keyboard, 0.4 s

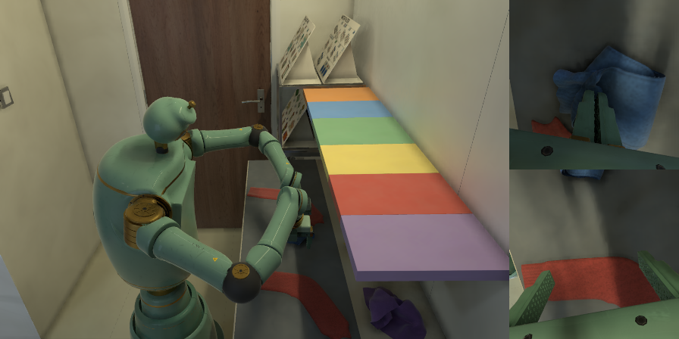R 90 793 924, 2 97 25, 100 -1 -6, 100. L 139 877 1114, 17 98 0, -97 17 16, 3. Base. Camera 1767, -2 49 87, 100 3 0

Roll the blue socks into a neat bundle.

L> d32 f6 s4 z3
